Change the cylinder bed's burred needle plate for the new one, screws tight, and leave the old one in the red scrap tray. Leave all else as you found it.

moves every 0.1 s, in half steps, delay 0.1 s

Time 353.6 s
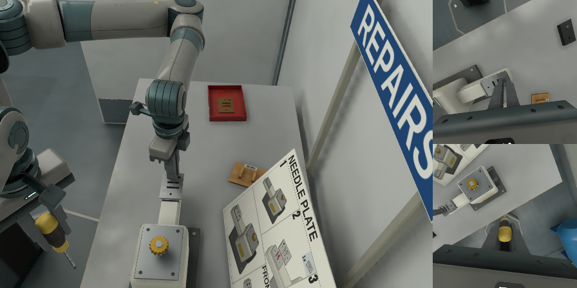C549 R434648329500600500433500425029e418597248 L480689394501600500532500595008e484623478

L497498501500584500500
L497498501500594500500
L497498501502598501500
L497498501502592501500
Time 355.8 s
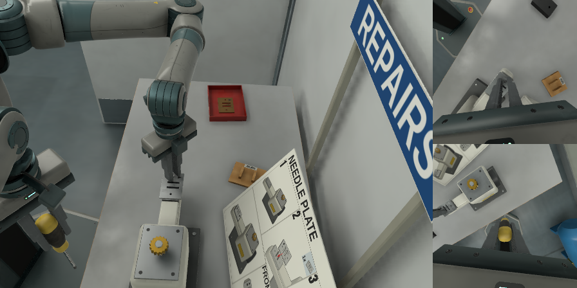C549 R434648329500600500433500425029e418597248 L480689394500600500566500575015e484624478

L497498501500376500500
L497500501500376500500
L498498499501374498500
L498498499500374500500
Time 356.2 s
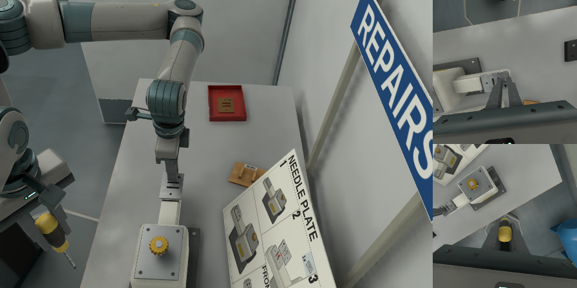C549 R434648329500600500433500425029e418597248 L480689394500600500498500600015e483626479

L498498499500374500500
L497500501500374500500
L497498501500376500500
L497498501500376500500
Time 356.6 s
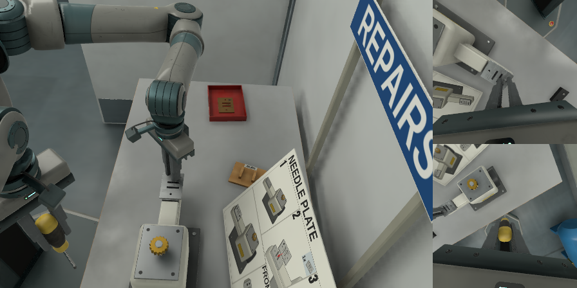C549 R434648329500600500433500425029e418597248 L480689393500600500430500571015e483628478

L497498501500376500500
L499498502500374500500
L500498500500376500500
L497500501500404500500
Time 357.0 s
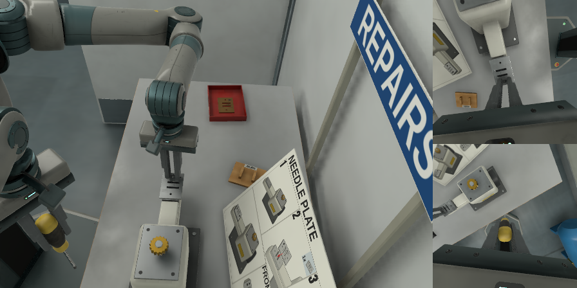C549 R434648329500600500433500425029e418597248 L480689393500600500400500505015e483631478

L497500501500444500500
L497498501
hold
hold
